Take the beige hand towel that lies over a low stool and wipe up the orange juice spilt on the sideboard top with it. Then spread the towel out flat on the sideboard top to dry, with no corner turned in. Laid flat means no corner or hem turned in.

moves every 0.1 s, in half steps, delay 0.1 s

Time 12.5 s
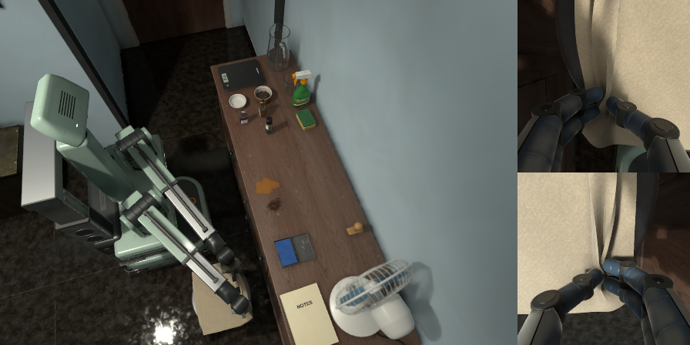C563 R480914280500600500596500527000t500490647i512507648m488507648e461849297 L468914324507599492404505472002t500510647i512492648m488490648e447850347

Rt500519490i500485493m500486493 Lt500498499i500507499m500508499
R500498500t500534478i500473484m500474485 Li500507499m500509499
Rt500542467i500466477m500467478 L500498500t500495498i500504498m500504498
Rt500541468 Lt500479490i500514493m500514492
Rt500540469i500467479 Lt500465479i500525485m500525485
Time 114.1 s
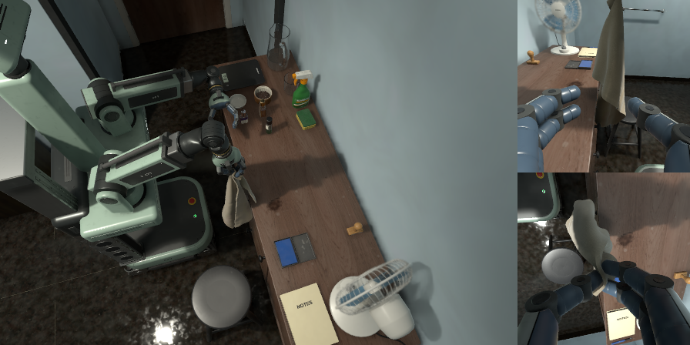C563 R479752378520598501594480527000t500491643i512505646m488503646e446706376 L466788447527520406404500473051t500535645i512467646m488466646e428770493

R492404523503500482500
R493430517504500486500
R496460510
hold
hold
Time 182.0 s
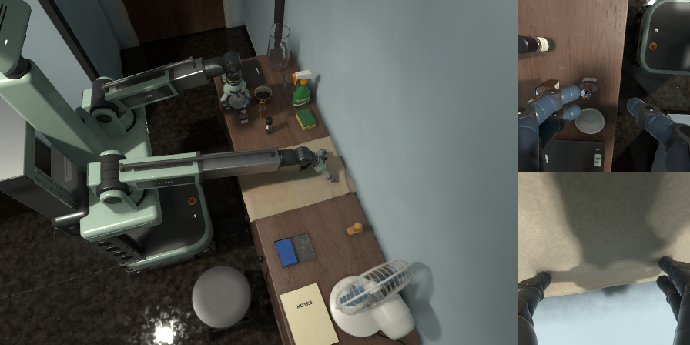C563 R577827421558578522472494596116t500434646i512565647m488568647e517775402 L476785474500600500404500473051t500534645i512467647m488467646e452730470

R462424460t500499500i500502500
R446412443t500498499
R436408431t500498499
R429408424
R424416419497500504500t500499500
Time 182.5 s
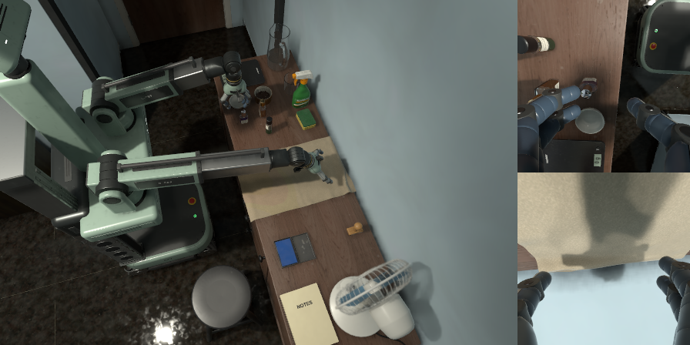C563 R568811411558578522472494596118t500432646i512567647m488568647e509763395 L476785473500600500404500473051t500534645i512467647m488467646e452730470

R420428415496500510500
R415444408493500517500
R412456403490500523500
R408466401490500527500
R406470400487500528500
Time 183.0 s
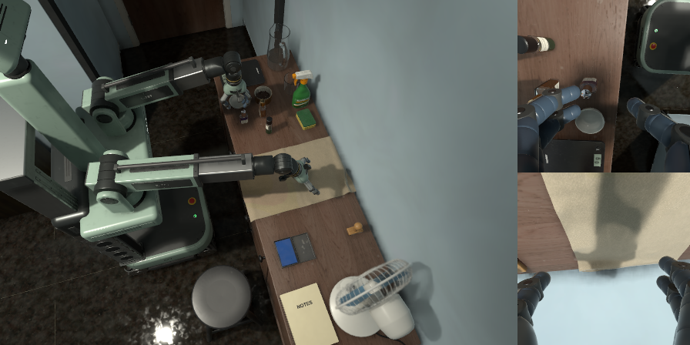C563 R550798392550584519472495596119t500431646i512568647m488568647e495749380 L476785473500600500404500473051t500534645i512467647m488467646e452730470

R407472398487500530500
R407474398487500530500
R407474396489500531500
R407472398489500531500
R407472398487500530500
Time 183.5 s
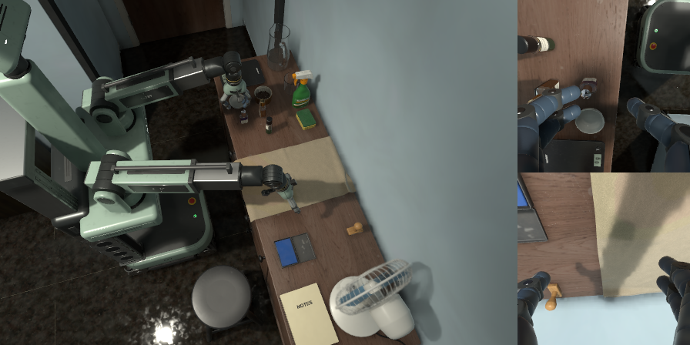C563 R527793369530595512473496596119t500431646i512568647m488568647e484738364 L476785473500600500404500474051t500534645i512467647m488467646e452730470

R407472398487500530500
R407474398487500530500
R409474399487500528500
R412474403489500529500
R422478415490500525500
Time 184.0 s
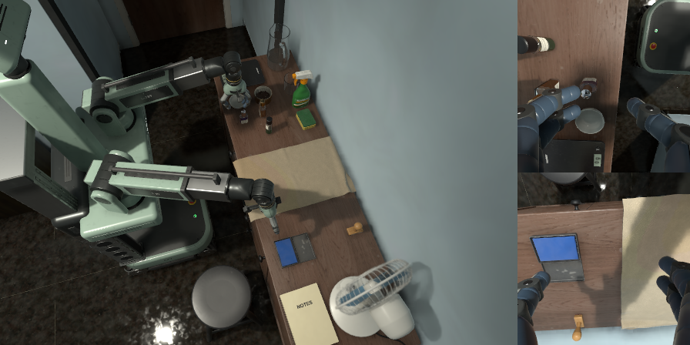C563 R507787348510599504473499596119t500431646i512568647m488568647e477732351 L476785473500600500404500473051t500534645i512467647m488467646e452730470

R442482434493500521500
R460488455494500513500
hold
R491496491
hold
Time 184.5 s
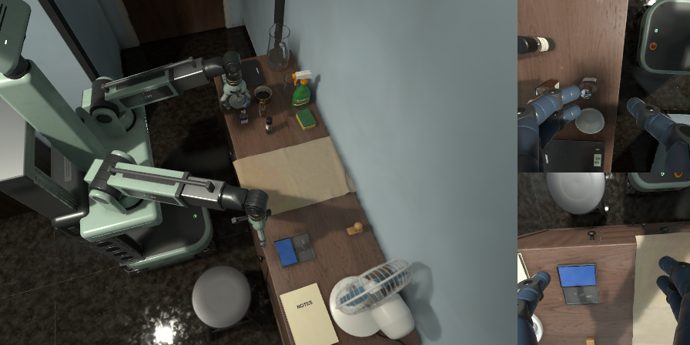C563 R498785338501600501473499596119t500431646i512568647m488568647e474729345 L476785473500600500404500473051t500534645i512467647m488467646e452730470

hold
hold
R504506515
R505518531
R511536560
R515550585
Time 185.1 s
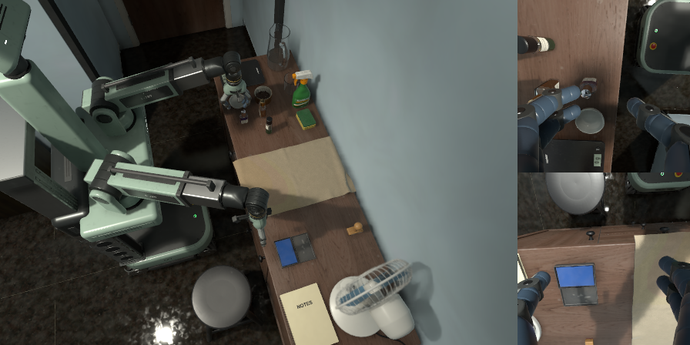C563 R499788343500600500473500596119t500431646i512568647m488568647e475732348 L476785473500600500404500473051t500534645i512467647m488467646e452730470

R518562606
R520568617
R521570621
R521572621502498500500
R520576617
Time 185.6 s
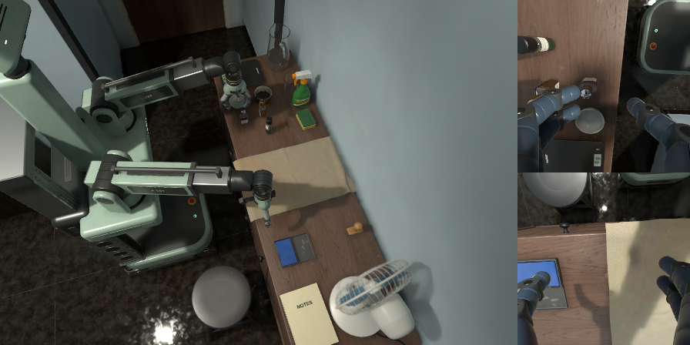C563 R503800363500600500473500596119t500431646i512568647m488568647e478741363 L476785473500600500404500474051t500534645i512467647m488467646e452730470

R519582610502500500500
R517590600
R515594587
R510586566
R507572546
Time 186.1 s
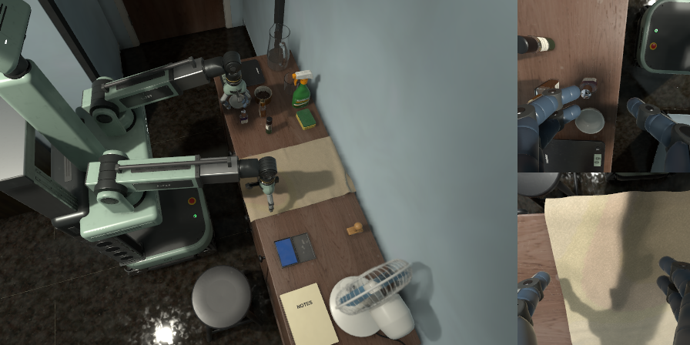C563 R508821386500600501473499596119t500432646i512568647m488568647e483758383 L476785473500600500404500473051t500534645i512467647m488467646e452730470

R504554523
R500540510
R500526502
R498516500
R496508499
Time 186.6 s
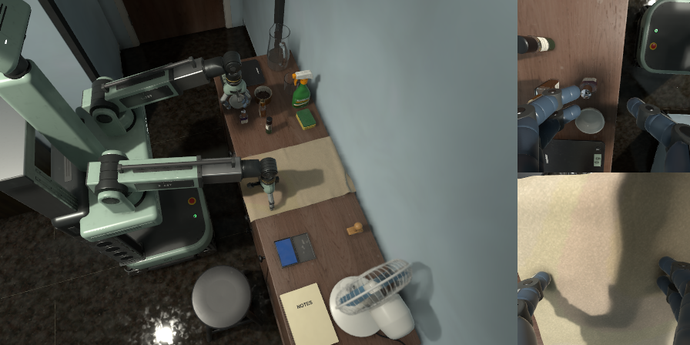C563 R508829389500600501473499596119t500431645i512567647m488568647e484765386 L476785474500600500404500473051t500534645i512467647m488467646e452730470

R492508497500502500500
R488508496
R486508496500504502500
R486506496m500499500
hold
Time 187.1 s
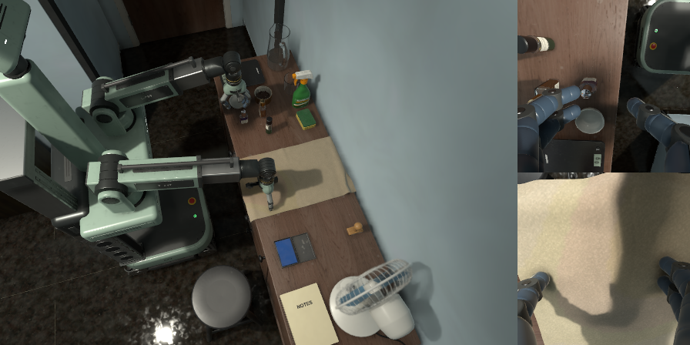C563 R507829389500600501475500597121t500430645i512568647m488568646e482765386 L476785474500600500404500473051t500534645i512467647m488467646e452730470

R492506497t500502501i500499500
hold
Rm500499501
Rt500503501i500499500
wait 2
R494506497502502502500m500498501
R492506497
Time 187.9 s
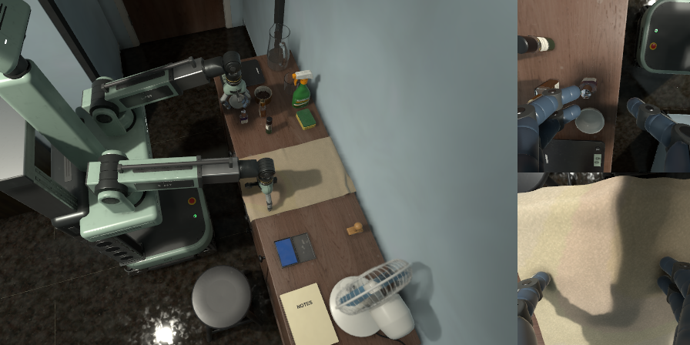C563 R506829389500600500475500597120t500431645i512568646m488568647e482765385 L476785474500600500404500474051t500534645i512467647m488467646e452730470

Rt500503501
R494506497500502502500i500498501
R496502497m500498500
R496494497t500503501
R497480495
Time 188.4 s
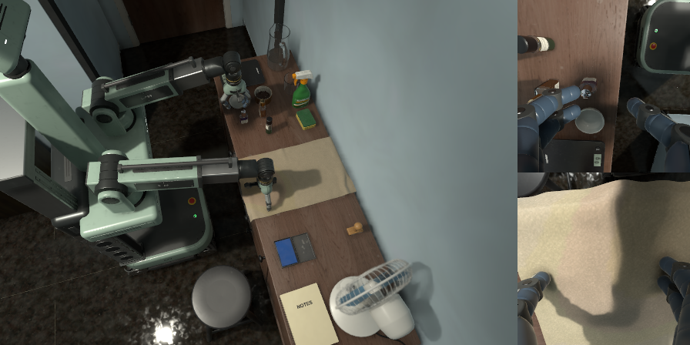C563 R506829388500600500477500597119t500432646i512568647m488568647e481765385 L476785474500600500404500473051t500534645i512467647m488467646e452730470

R495460491502500500500m500498500
R495438479t500501500m500499500
R495420467t500499500i500501500m500501500
R494408448t500498499
R492404434
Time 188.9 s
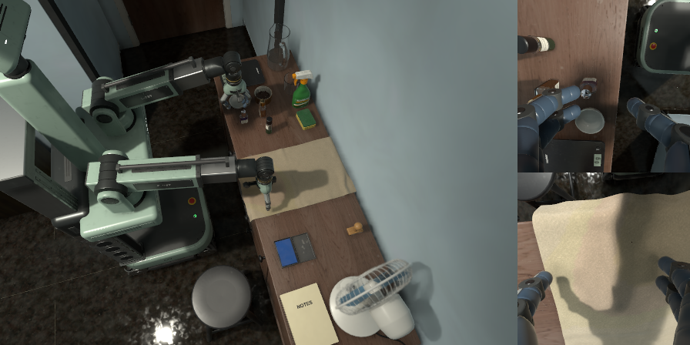C563 R505816383500600501477499597117t500433646i512567647m488567647e480755381 L476785473500600500404500474051t500534645i512467647m488467646e452730470

R489410417
R489418405498498500500
R486426397
R487430391498496500500
R485434388
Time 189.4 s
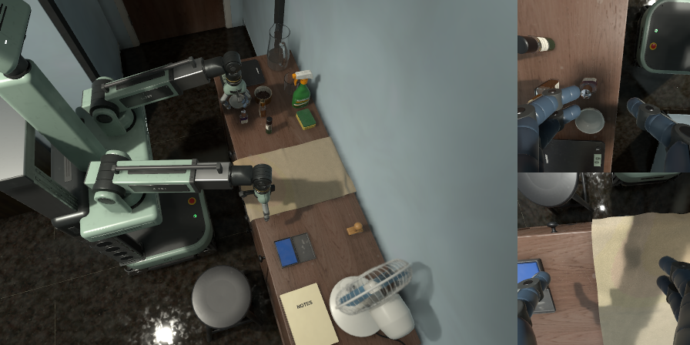C563 R502801366500600501476499597119t500432645i512568647m488567647e478743369 L476785473500600500404500473051t500534645i512467647m488467646e452730470

R485436388
R485438392498498500500
R487444403498496502500
R490454423
R493468444
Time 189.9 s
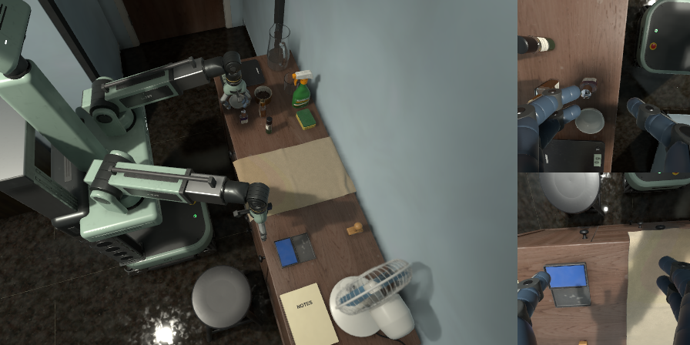C563 R499787342500600500473500596119t500432645i512568647m488567647e475731348 L476785473500600500404500473051t500534645i512467647m488467646e452730470

R495482469
hold
R500496498
hold
hold
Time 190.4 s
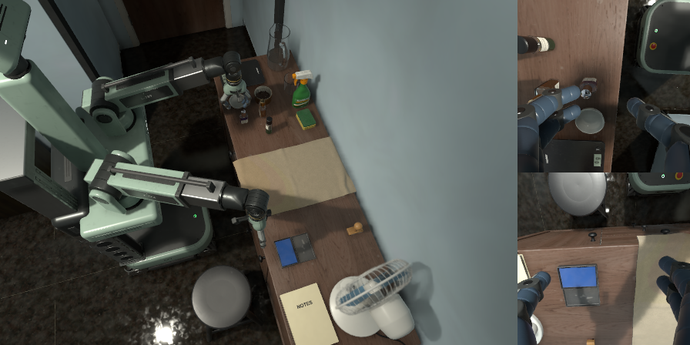C563 R498785338500600500473500596119t500432645i512568647m488567647e475729345 L476785473500600500404500474051t500534645i512467647m488467646e452730470

hold
hold
hold
hold
hold
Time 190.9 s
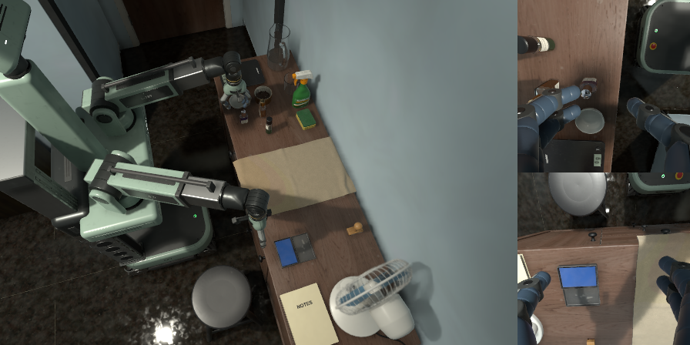C563 R498785338500600500473500596119t500432645i512568647m488567647e475729345 L476785473500600500404500474051t500534645i512467647m488467646e452730470

done
